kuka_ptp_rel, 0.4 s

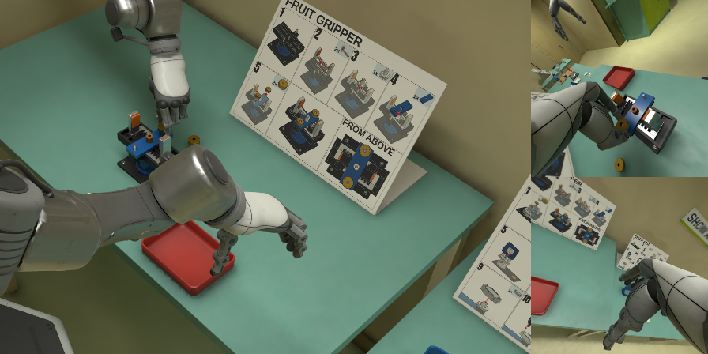R joints -5 111 -29 134 32 -31 80, 471 -458 256, 0 0 -100, 100 0 0, 104, tips 9 -10 133, 25 112 135, 7 113 135, -11 113 131. L joints 81 42 -106 110 90 -22 -21, 521 18 101, -1 1 -100, 12 99 1, 10, tips 16 -33 134, 16 -69 135, 7 -49 68, -11 -47 60. Torso joints 825. Base. Camera 92 -1075 1132, 38 60 -70, 89 -45 9

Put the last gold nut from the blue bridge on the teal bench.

R: PTP_REL {A1 -0.12, A2 0.08, A3 -0.25, A4 -0.14, A5 -0.54, A6 0.36, A7 0.41}
L: PTP_REL {A1 -16.69, A2 3.26, A3 13.21, A4 5.29, A5 -40.79, A6 -13.76, A7 44.23}
L: GRIP(0.0)
SET_torso({t1 0.9})
